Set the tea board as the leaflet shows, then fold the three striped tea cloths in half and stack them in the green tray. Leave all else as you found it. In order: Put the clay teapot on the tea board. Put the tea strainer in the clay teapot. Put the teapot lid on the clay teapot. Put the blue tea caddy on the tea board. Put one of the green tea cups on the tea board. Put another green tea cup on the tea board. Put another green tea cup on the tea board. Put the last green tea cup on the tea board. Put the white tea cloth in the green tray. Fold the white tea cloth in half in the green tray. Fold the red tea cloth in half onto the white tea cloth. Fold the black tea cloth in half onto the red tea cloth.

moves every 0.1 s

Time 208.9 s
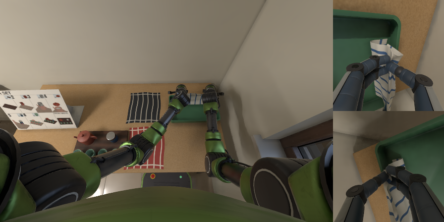C561 R577691388523590537485541410000t500493645i512504647m488504647e558649265 L526691387507592538502462592000t500504641i512495644m488495644e472641279

R501507503503500500500 L497508503503500500500
R501510504504500500500 L497511504504500500500
R501513502505500499500 L497514502505499500500
R501514499505500499500 L497515499505499500500
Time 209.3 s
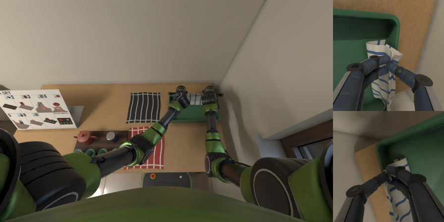C561 R577694390523588541485545412000t500493645i512504647m488504647e558649265 L526694389507591542502458591000t500504641i512495644m488494644e472641279

R500513493 L498514493
R500510490502500500500 L497511489
R501508488 L497509488
R501507489 L497507489
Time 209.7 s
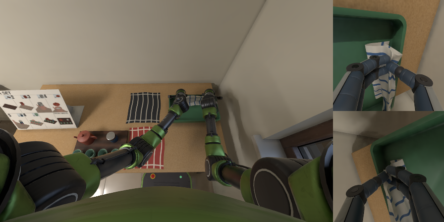C561 R577697387523587543485547413000t500493645i512504647m488504647e558650262 L526697386506590544502456590000t500504641i512495644m488494644e471642277

R501505491 L498506491
R501504493 L498504493
hold
hold
